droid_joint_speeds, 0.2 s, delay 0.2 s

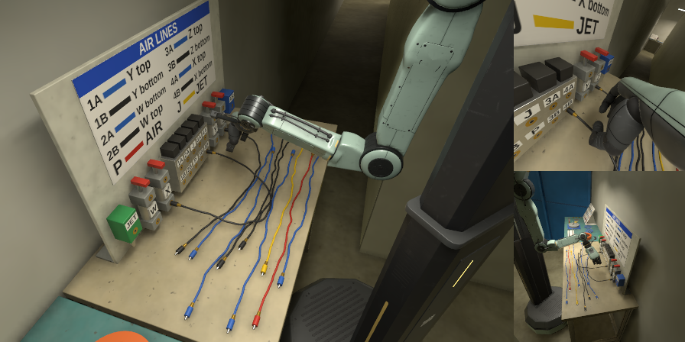R joints -43 -1 108 -34 -80 81, 508 255 109, 21 26 -94, 83 -55 3, 10, tips 22 36 129, 23 77 130, 8 52 89, -14 48 80. Torso joints 794. Base. Camera -316 602 762, 66 -36 -66, -48 -88 0

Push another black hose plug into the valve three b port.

[-0.41, -0.12, 0.09, 0.16, 0.11, 0.00, 0.91, 0.000, 0.000, 0.000, 0.000, 0.000, 0.000, 0.000, 0.000, 0.000, 0.000, 0.000, 0.000, 0.000, 0.000, 0.000, 0.00]
